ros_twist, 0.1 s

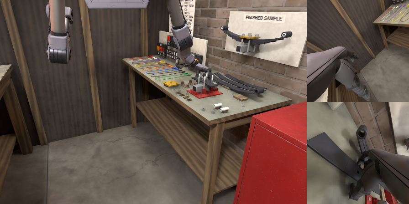R 286 -614 870, -42 -11 -90, 6 -99 9, 38, tips 16 10 115, 24 82 116, 5 44 74, -11 40 66, -27 38 59. L 440 298 1143, 0 0 -100, -100 0 0, 96, tips 15 12 123, 26 -105 124, 5 -106 125, -16 -106 122, -40 -102 103. Base. Camera -990 86 1353, 88 -22 -41, -25 -97 -1

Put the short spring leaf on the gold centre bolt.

right_twist: {linear: {x: 0.000, y: 0.000, z: 0.000}, angular: {x: 0.00, y: 0.00, z: 0.00}}
right_gripper: {position: 0.030}
right_thumb: {thumb_x: 0.000, thumb_y: 0.009, thumb_z: -0.008}
right_index: {index_x: -0.001, index_y: -0.014, index_z: -0.004}
right_middle: {middle_x: 0.000, middle_y: 0.000, middle_z: 0.000}
right_ring: {ring_x: 0.000, ring_y: 0.000, ring_z: 0.000}
right_little: {little_x: 0.000, little_y: 0.000, little_z: 0.000}
left_twist: {linear: {x: 0.000, y: 0.000, z: 0.000}, angular: {x: 0.00, y: 0.00, z: 0.00}}
left_gripper: {position: 0.096}
left_thumb: {thumb_x: 0.000, thumb_y: 0.000, thumb_z: 0.000}
left_index: {index_x: 0.000, index_y: 0.000, index_z: 0.000}
left_middle: {middle_x: 0.000, middle_y: 0.000, middle_z: 0.000}
left_ring: {ring_x: 0.000, ring_y: 0.000, ring_z: 0.000}
left_little: {little_x: 0.000, little_y: 0.000, little_z: 0.000}
cmd_vel: {linear: {x: 0.000, y: 0.000}, angular: {z: 0.00}}
